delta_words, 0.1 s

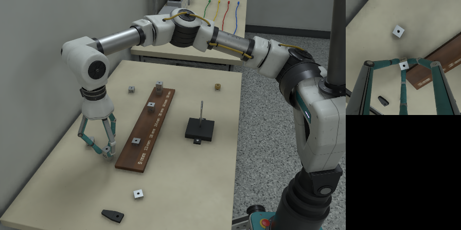R -201 631 637, 0 100 0, 99 0 15, 24, tips 0 -18 199, 15 9 199, -15 10 199. Base. Camera 667, 0 61 79, 100 0 0

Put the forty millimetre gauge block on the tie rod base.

R right 18 up 29 away 8 ccw 1 close 15t500511497i487491495m513491495 B500500500
